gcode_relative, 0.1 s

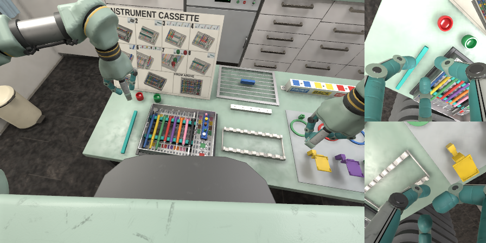R 313 -358 125, 0 0 -100, -97 -24 0, 10, tips 0 0 147, 17 10 108, -17 9 108. L 472 206 114, 0 0 -100, 85 -52 0, 32, tips 0 24 146, 20 -12 147, -21 -12 147. Base. Head 2 59. Camera 93 1 555, 51 2 -86, 3 -100 0

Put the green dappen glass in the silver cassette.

T1 G91 G1 X0.0 Y0.0 Z0.0 A0.0 B0.0 C0.0 S10.1
T2 G91 G1 X2.9 Y-5.2 Z-1.5 A0.0 B-0.1 C3.7 S32.9
